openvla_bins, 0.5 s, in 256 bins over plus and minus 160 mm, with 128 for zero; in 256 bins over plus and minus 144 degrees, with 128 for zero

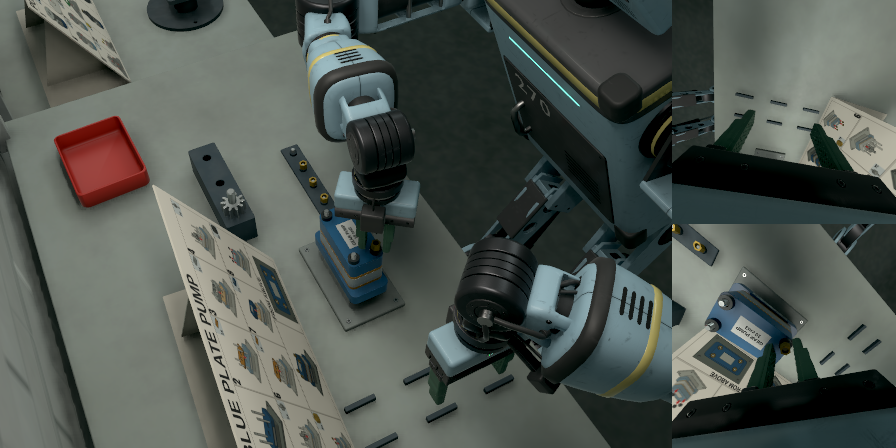R 59 27 1049, 1 61 79, 98 15 -13, 25. L 161 187 858, 2 61 79, -89 36 -26, 78. Base. Camera 992, -1 -61 -79

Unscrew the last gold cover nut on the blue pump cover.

128 128 128 129 161 171 58 128 128 128 128 128 128 181 128 128 128
